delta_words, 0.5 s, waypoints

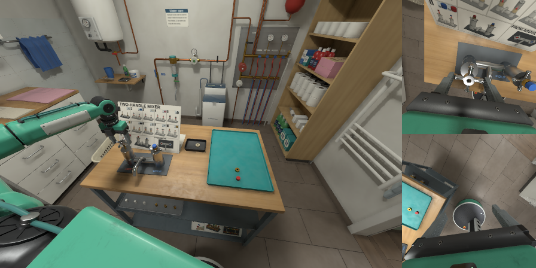R 522 342 113, 0 100 0, 57 0 -82, 110. L -415 485 510, 0 100 0, 100 0 -8, 71. Base. Camera 1484, 0 65 76, 100 0 0

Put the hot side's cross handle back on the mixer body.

R right 0 L right 2 down 1 tipaway 0 close 6 B500500500
